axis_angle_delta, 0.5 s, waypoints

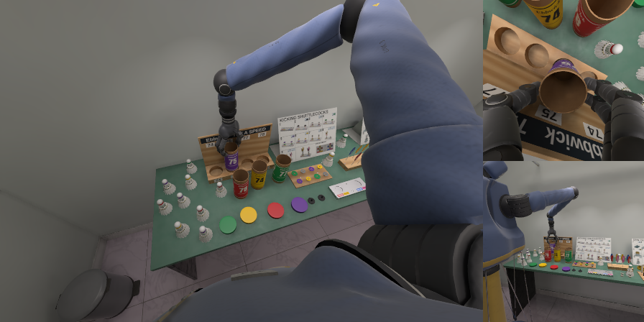R 756 -160 202, 1 0 -100, -39 92 0, 71, tips 0 -49 177, 15 45 178, -15 45 178. Base. Camera 133 -29 814, 63 -20 -75, -30 -95 0

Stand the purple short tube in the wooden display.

position: -0.2 -0.2 0.0; gripper: 5.6; thumb: 0.0 1.1 -0.1; index: 0.0 -0.8 -0.1; middle: 0.0 -0.8 -0.1
